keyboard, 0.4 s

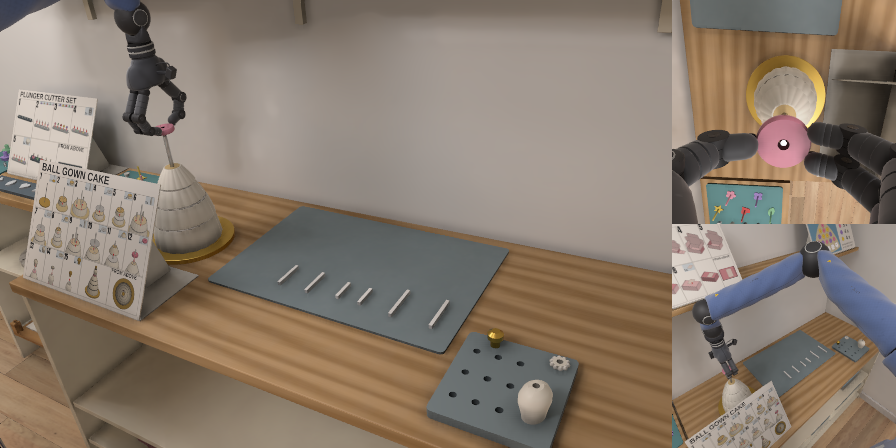R -466 473 1392, 2 100 1, -53 2 -85, 43, tips 0 -35 158, 15 30 161, -15 30 160. Base. Camera 788, -5 49 87, 100 10 0

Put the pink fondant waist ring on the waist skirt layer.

> a1 f20 x15
